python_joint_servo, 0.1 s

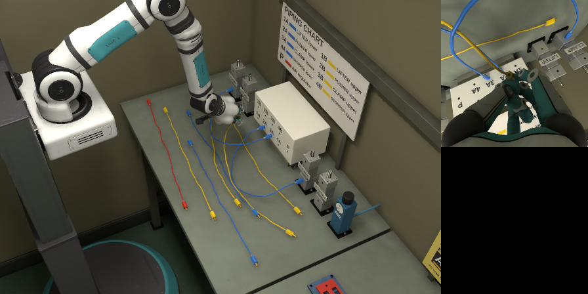R joints 7 55 116 -31 -35 7, 633 1 136, 64 21 -74, 71 22 67, 23, tips 0 32 91, 10 -1 145, -3 -10 124, 8 -14 107, -10 -1 145. Torso joints 940. Base. Camera -77 -1137 1398, 34 60 -73, 87 -49 0
arm.servo_j([0.128, 0.964, 2.022, -0.537, -0.604, 0.130])
arm.gripper.move(0.023)
arm.move_thumb(0.000, 0.032, 0.091)
arm.move_index(0.010, -0.001, 0.145)
arm.move_middle(-0.003, -0.010, 0.124)
arm.move_ring(0.008, -0.014, 0.107)
arm.move_little(-0.010, -0.001, 0.145)
torso.move(0.940)
base.move(0.000, 0.000, 0.000)

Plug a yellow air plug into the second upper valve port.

arm.servo_j([0.091, 0.927, 2.037, -0.301, -0.561, 0.084])
arm.gripper.move(0.030)
arm.move_thumb(0.000, 0.028, 0.100)
arm.move_index(-0.003, 0.000, 0.137)
arm.move_middle(-0.012, -0.016, 0.111)
arm.move_ring(0.012, -0.016, 0.094)
arm.move_little(0.003, 0.000, 0.137)
